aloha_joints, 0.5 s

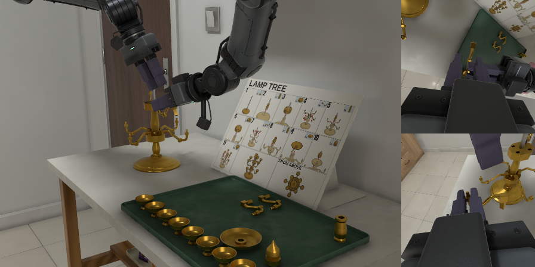R joints 15 34 -63 83 -39 19 5, 277 4 236, -9 92 -38, 99 10 0, 11. L joints 27 40 -73 115 -43 -49 131, 311 47 283, 22 -35 -91, 10 -92 38, 24. Torso joints 760. Base. Camera -497 -855 450, 71 66 -25, 67 -74 -2
[0.463, 0.700, -1.269, 2.016, -0.757, -0.855, 2.291, 0.26, 0.261, 0.598, -1.103, 1.449, -0.686, 0.334, 0.080, 0.11, 0.760, 0.000, 0.000, 0.000]

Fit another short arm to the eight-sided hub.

[0.463, 0.700, -1.269, 2.016, -0.756, -0.854, 2.290, 0.26, 0.263, 0.568, -1.113, 1.425, -0.678, 0.324, 0.074, 0.00, 0.760, 0.000, 0.000, 0.000]
